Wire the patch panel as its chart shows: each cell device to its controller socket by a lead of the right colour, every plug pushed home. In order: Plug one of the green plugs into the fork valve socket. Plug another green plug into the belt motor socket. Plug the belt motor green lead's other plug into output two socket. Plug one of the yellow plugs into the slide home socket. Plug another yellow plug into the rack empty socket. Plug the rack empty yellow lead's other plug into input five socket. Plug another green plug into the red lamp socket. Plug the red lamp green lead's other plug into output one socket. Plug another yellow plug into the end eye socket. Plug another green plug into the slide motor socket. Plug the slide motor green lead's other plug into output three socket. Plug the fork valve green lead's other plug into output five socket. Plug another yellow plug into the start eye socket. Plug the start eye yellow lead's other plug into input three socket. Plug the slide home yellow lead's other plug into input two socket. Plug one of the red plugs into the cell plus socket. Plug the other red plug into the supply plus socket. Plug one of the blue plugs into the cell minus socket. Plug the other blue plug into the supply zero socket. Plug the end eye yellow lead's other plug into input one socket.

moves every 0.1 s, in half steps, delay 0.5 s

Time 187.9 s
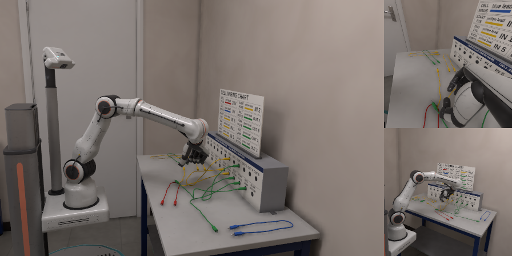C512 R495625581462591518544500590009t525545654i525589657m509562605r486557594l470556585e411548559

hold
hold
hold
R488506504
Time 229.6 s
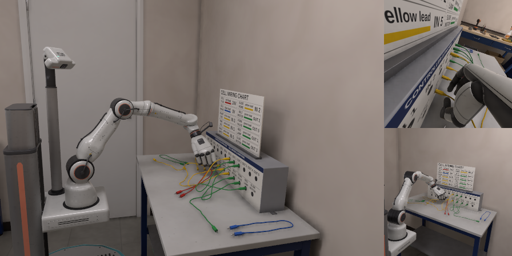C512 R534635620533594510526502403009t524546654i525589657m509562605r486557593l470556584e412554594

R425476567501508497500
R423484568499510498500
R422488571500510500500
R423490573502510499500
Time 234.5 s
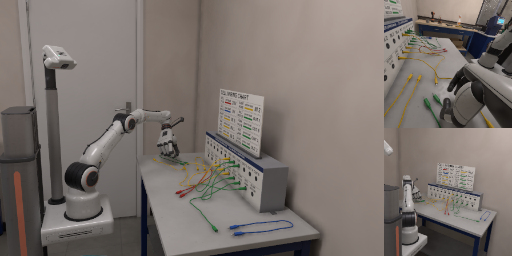C512 R481636661541591490477500403010t524544654i525588657m509562605r486557594l470556584e412575608

R536534492502502499500
R528538494
R516530496
R505522497500500500500
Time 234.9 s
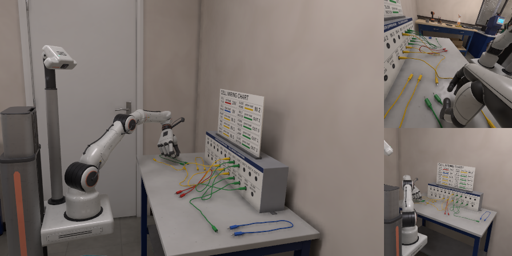C512 R483638661541591489476500403010t524544654i525588657m509562605r486557594l470556584e414577609

R501514497
R499506498
Rt501500501
hold
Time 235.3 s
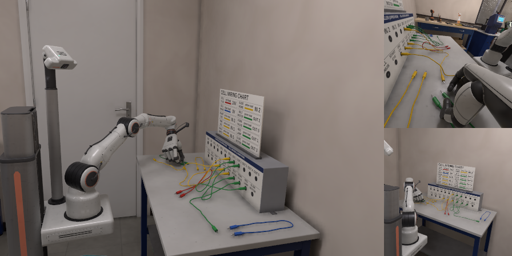C512 R490646660541591489475500403010t524544654i525588657m509562605r486557594l470556584e417581610

hold
Rt500502501i500498500
Rt499504500i500495500
hold
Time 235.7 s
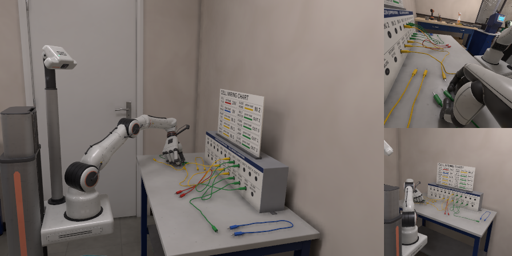C512 R490648660541591489474500403009t524545654i525588656m509562605r486557594l470556584e417582610

Rt499503500i500495500
Rt500503500i501495500
hold
Rt500499500i500499500
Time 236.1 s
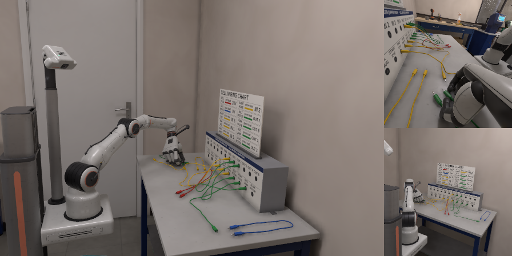C512 R490648660541591489474500403007t525547654i525586656m509562605r486557594l470556584e417582610

Rt500507497i501493496m500500498r500500498l500500499
Rt501515493i502485492m500499495r500500496l500500496
Rt502520491i504481489r500500496l501501496
Rt503519492i504482490m500500495r500500496l501501496
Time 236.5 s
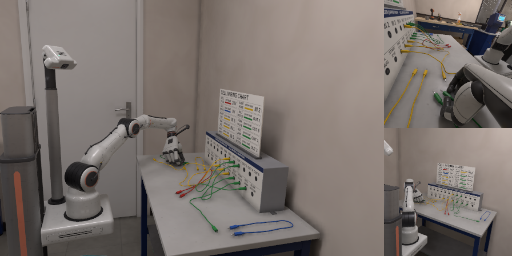C512 R490648660541591489474500403001t525549654i526581657m509562605r486557594l470556584e417582610

Rt503519491m500500495r500500496l501501497
Rt503520491i504482490m500500496r500500496l501501497
Rm500500496r500501496l500501497
Rm500500496r500501496l500501497
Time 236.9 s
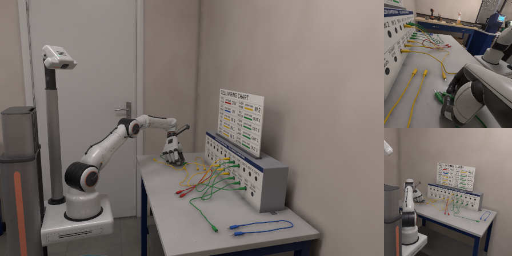C512 R490648660541591489474500403000t524552653i526578655m509561601r486557590l470556581e417582610

Ri504481489m500500496r499501496l500501497
R498498496t504521490m500501496r499501496l500501497
R498492496
R499486498m500502498r500502498
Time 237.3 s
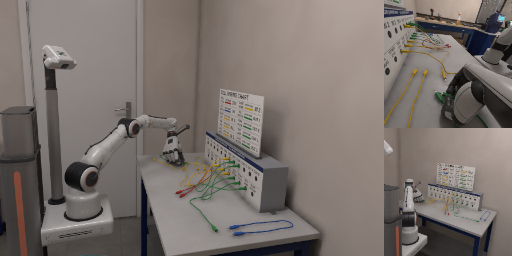C512 R490648660541591489474500403000t524552653i526577656m509562595r486558585l470558577e417582610

R499480498t503517492i503484491m500502498l500500499
R497468499t502513495i502488494m500501497r500502498l500501498
R497452499t502510496i500490495m500501498
R493432499500494496500r499501499
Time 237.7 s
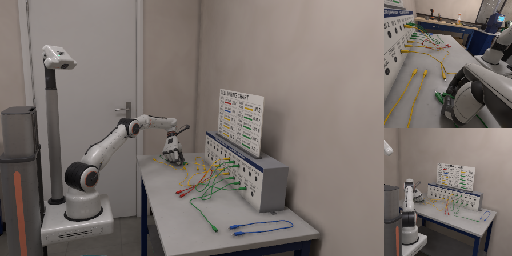C512 R490648660541591489474500403000t524552654i526577656m509562591r486559581l469559573e417582610

R491416500500486491500t502512494i502488493m500500501l501499501
R487404500497478486500t503514493i503486492
R484406500496474484500t503516492i503484491
R482404501497472481500t503518490i503483489m500500501
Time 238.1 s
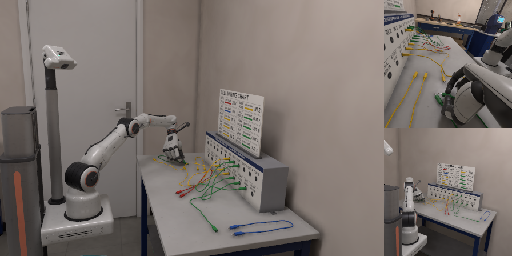C512 R490641660541591489475500403000t523552655i526577657m509564587r486561579l469560571e417581610

R482400501499472480500t503521489i501481488
R482398501499474482500t504522488i499481488
R483400502501476486500i500481487
R485398501501474486500i503480487
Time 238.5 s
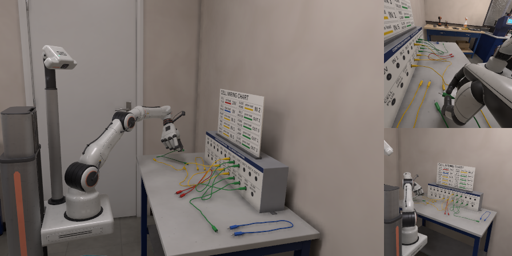C512 R487621661550587495490500400000t524552655i529577657m509564588r485561579l469559572e409569604

R485398501501476486500
R487398500504480486500
R488400499504486486500
R492400498504492482500t504519489i503482488
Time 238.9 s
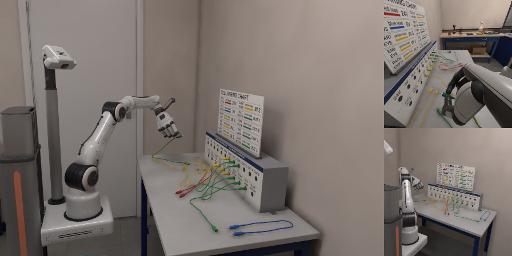C512 R485599662561579507511500401000t523553655i526577657m509564589r485561579l469559572e400556594

R491400500506496477500t504516491i503485490
R491402500508500473500t504518490i503483489
R493402499509502470500t504520489i503481487
R495402498509502470500t504521489i504480487
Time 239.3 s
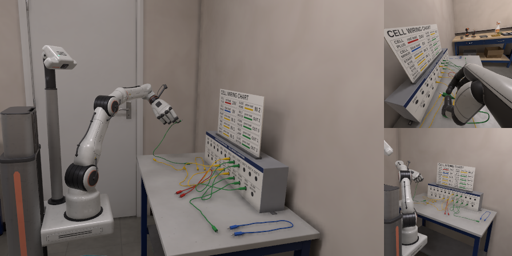C512 R482576663566572519527500404000t523553655i527577657m509564589r485561579l469559572e394549586

R495404498509500470500
R495402498508500473500i504480487
R493400499507500478500
R496402500506500481500
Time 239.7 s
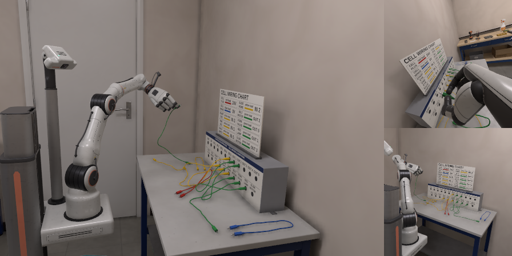C512 R481553664578558523528500404000t523553655i526577657m509564589r485561579l469559572e392548584

R497400499506500481500
R497404486505502484500
R496408468505502484500
R498426454504500486500
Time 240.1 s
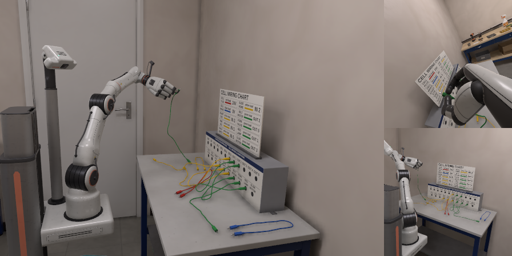C512 R480533664587543525528500404000t523553655i527577657m509564589r485561579l469559572e390548585

R499454444502500492500t504519490i504482488
R499478448502500495500t503517491i503484489
R499490455t503514493i503486492m500500499
R498496471t502516492i501485490
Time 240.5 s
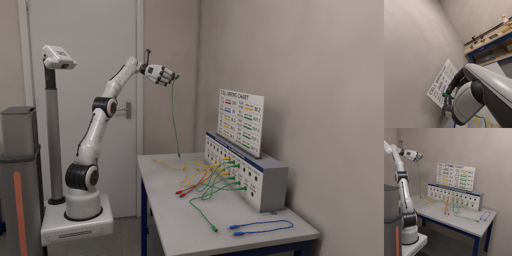C512 R479509661592530526527500404000t523553655i526577657m509564589r485561579l469559572e391553592

R500498487500500500500t503518490i500483489
Rt503517491i501484490
Rt503513494i502488493m500500499r500501499l500501499
Rt503510495i502490494
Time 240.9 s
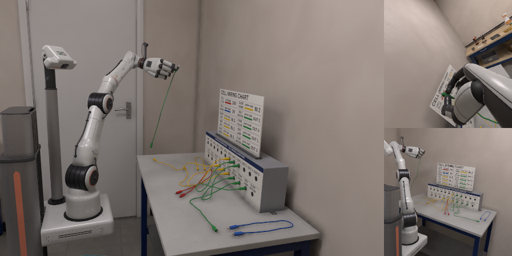C512 R479502650593526527528500404000t523552655i530577657m509564589r485561579l469559572e389545580

R501498493m500500501
R499498478l501499501
R501498459501500502500
R501498434498500505500
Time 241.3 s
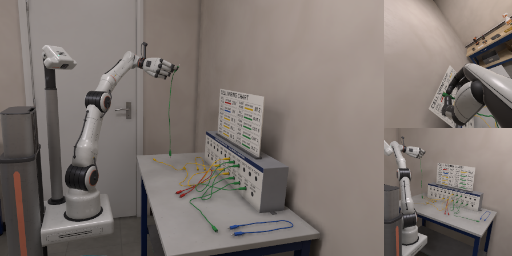C512 R479502649593526527528500404000t523553655i528577657m509564588r485561579l469560572e388544578

R499500414497500511500t502512494i502488493r500500501
R498498399497500515500t503514493i503486492
R501498391496500518500t503516492i503485490
R502500390496500518500t503518491i503483489
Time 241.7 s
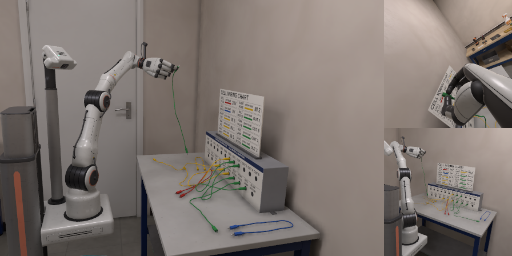C512 R480502645593526527528500404000t523552655i526577657m509564588r485562578l468560572e388542573

R503502392496502518500t503520489i501481487
R505510395494502519500t504521488
R511522397494502519500t504521489
R517536405494502519500i504480487
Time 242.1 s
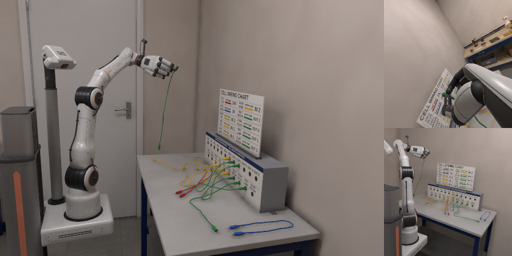C512 R480503624590535527528500404000t524552655i529577657m509564588r486562579l469559572e384537554

R523550411493502517500
R528564421494502514500
R530572429497504511500
R532578433499508507500
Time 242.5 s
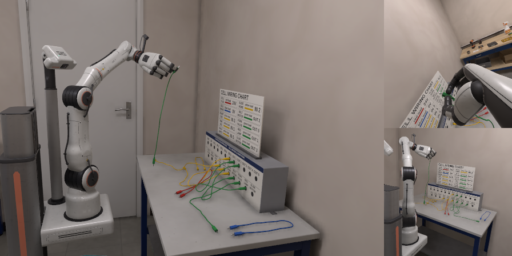C512 R481506601584547526529500404000t523553655i527577657m509564589r486562579l469559572e378537538

R531578436499514503500
R532576437498520501500
R534578436498526501500
R535576438498528501500
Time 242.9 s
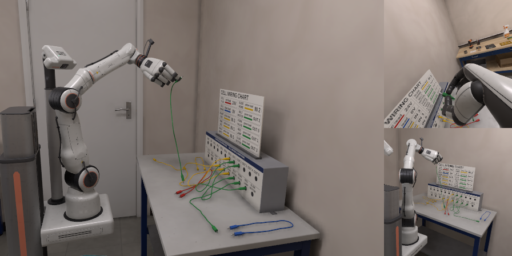C512 R486520584579556524529500404000t522553655i526577657m509564589r486562579l469559572e369539528

R536576440498526501500
R539576438499520503500
R539576438500512504500
R542574439498506510500
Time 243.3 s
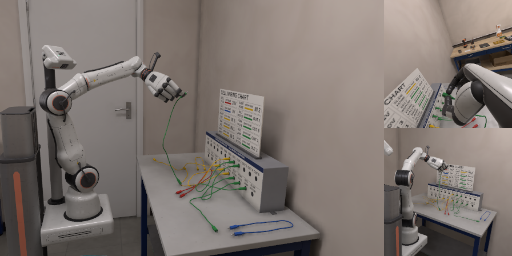C512 R494538569581557514517501401000t522553655i526577657m509564589r486562579l469559572e363540526

R544574438499504514500
R548572441499502519500
R550576441499502519500
R552576445499502514500
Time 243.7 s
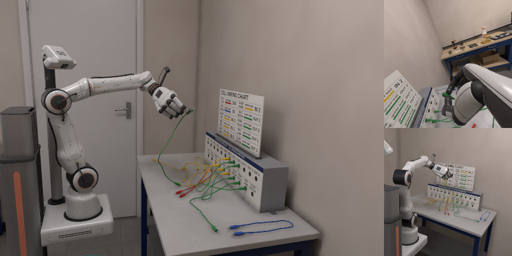C512 R502555555581558503503501400000t522553655i526577657m509564589r486562579l469559572e361540530

R551574448498502508500
R555576450
R555580455498500501500
R558580460
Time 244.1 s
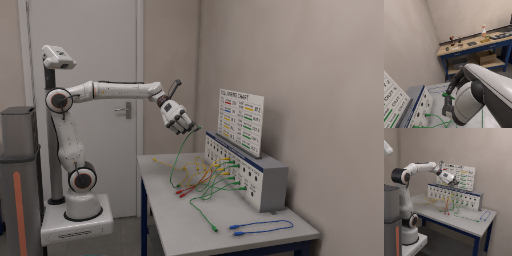C512 R511570544575567502503501400000t522553655i526577657m509564589r486562579l469559572e363539535

R561578465
R563582473
R564584479500498500500
R560582488504490500500
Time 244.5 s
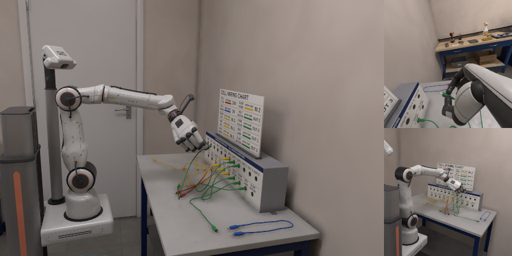C512 R524589531570571502502500400000t522553655i526577657m509564589r486562579l469559572e374537541

R554576491506482499500
R547568495507476501500
R544564497508472502500
R546562501507474501500
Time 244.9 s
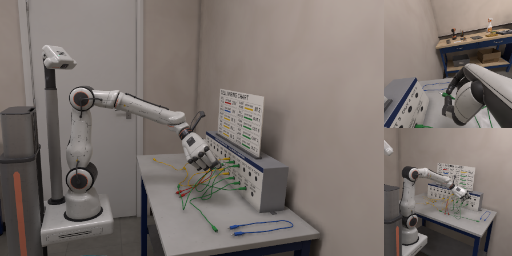C512 R537607525570571503503501400000t522553655i526577657m509564589r486562579l469559572e389537544

R549562503507480501500
R541550505
R531534506500496500500
R520520507
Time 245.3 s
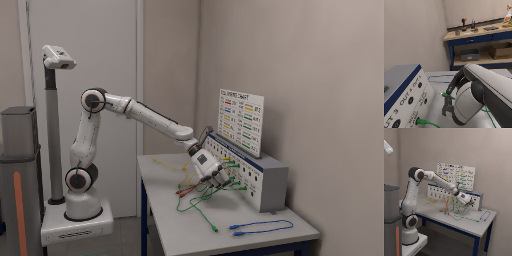C512 R548623525567572518520506402000t522553655i526577657m509564589r486562579l469559572e399539543

R512510505
R504504503t504519490i504481487
R503502501t503514493i503485490m500500499r500501498l500501499
Rt503510495i502489493m500500498
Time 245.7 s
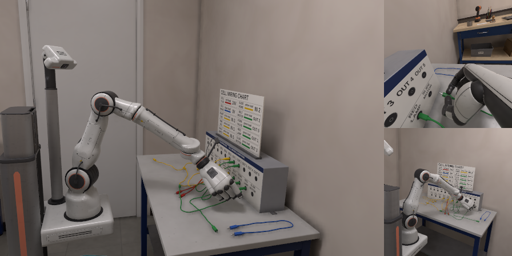C512 R557634526564572527529510405000t522553655i526577657m509564589r486562579l469559572e410542542

Rt502509496i501490494m500500499
Rm500500501r499500500
Rl501499501
hold
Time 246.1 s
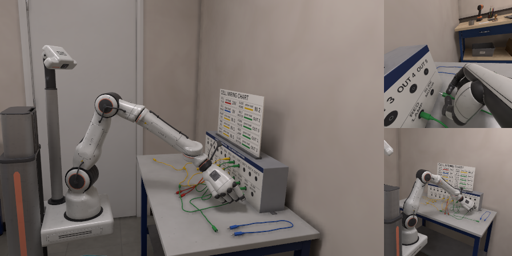C512 R559636527564572527530509405000t522553655i527577657m509564589r486562579l468559572e412543542

hold
hold
hold
R498498501
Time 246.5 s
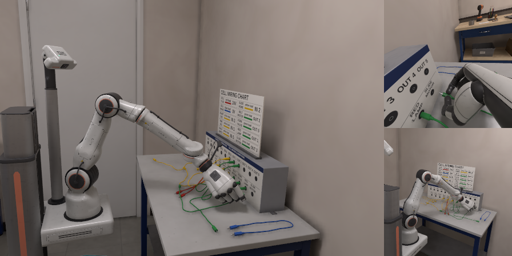C512 R559636527564572527530509405000t523552655i526577657m509564588r485562579l468560572e413543542

R497498504r500500501
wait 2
R499498498
R501496497498500508500
R504494498494502519500
R505494502493502522500t502511495i502489493
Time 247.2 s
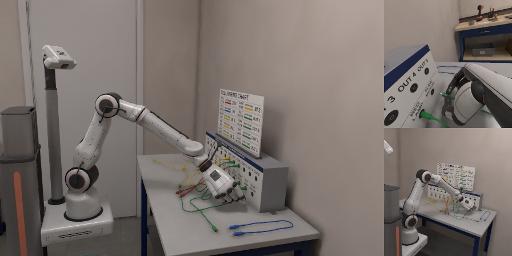C512 R559636527564572527530509405000t523552655i526577657m509564588r485562579l468559572e413543542

R506494503494500523500t502513494i503487491
R506494503493498522500t502515493i503485490
R505494502495500521500t502517492i503483489
R504496500495500521500t502516492i500484490r500500499
R505494502494500519500t502513494i498488492
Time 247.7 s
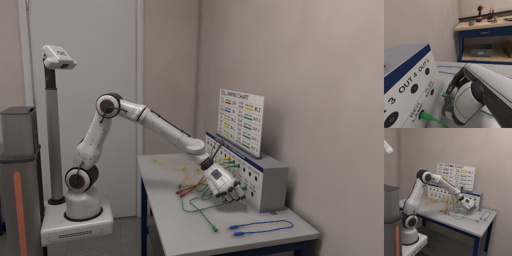C512 R559636527558578524528509404000t523552655i526577657m509564588r485562580l468559572e415544542

R505494502495500516500t503514493i501485490
R505494502494500514500t503512494i502487491
R503496501496500514500t503514493i502485490
R503496501498500513500t502511495i499489493
